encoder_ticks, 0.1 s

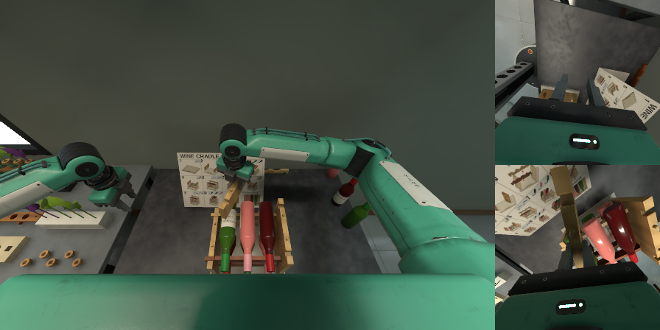R joints 72 14 -81 108 74 -99 -65, 465 40 329, 1 0 -100, -41 -91 0, 18. L joints 26 81 -34 130 79 -89 -45, 400 399 321, 0 0 -100, 100 2 0, 38. Torso joints 798. Base. Head 0 49. Camera 133 2 826, 65 0 -76, 0 -100 0
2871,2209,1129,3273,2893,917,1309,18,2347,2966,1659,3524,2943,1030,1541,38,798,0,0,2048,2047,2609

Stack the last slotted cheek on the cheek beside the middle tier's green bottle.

2889,2151,1097,3305,2909,923,1298,0,2347,2966,1659,3525,2943,1031,1542,38,799,0,0,2048,2049,2610
